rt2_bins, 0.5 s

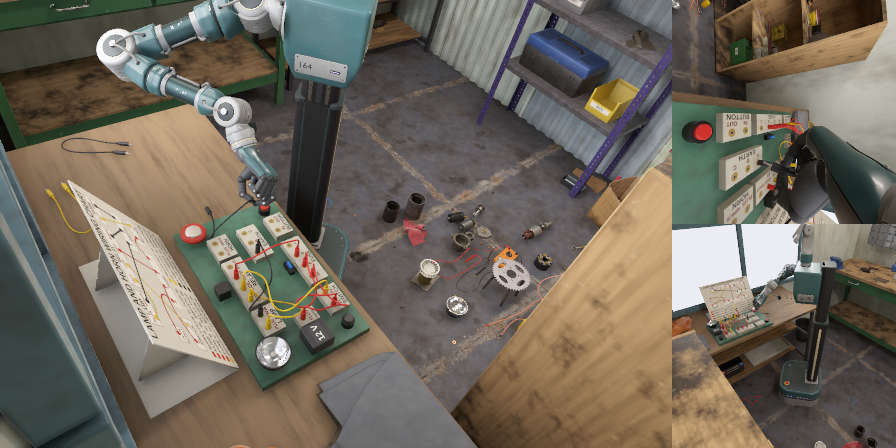R 419 -56 914, 61 -8 -79, 13 99 0, 0, tips 18 35 106, 19 56 108, 7 45 63, -10 43 56, -22 42 51. Base. Camera 1211 182 1791, -67 -3 -74, -19 97 14

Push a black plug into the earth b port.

0 160 131 104 126 65 122 255 128 128 128 128 128 128 128 128 128 128 128 128 128 128 128 128 128 128
